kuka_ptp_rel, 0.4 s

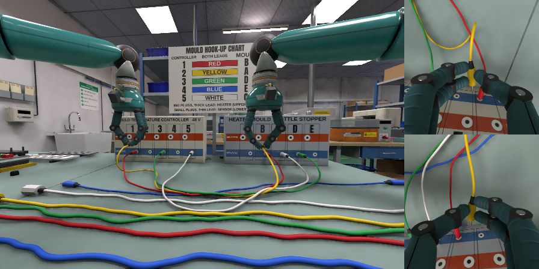R joints 114 57 -66 93 93 -99 -21, 555 -134 87, 4 -2 -100, 13 99 -1, 4, tips 0 -11 145, 12 11 146, -12 10 146. L joints 113 71 -69 90 96 -95 -39, 574 250 89, 4 1 -100, -9 100 0, 5, tips 0 12 145, 12 -11 146, -12 -10 146. Torso joints 358. Base. Camera 182 6 127, 100 6 -5, 6 -100 0

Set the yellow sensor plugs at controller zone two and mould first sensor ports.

R: PTP_REL {A1 -1.71, A2 -4.30, A3 -1.11, A4 -8.97, A5 -3.41, A6 2.70, A7 -16.72}
R: GRIP(0.1)
L: PTP_REL {A1 -1.98, A2 -5.34, A3 -0.58, A4 -6.07, A5 -2.63, A6 2.49, A7 -12.59}
L: GRIP(0.0)
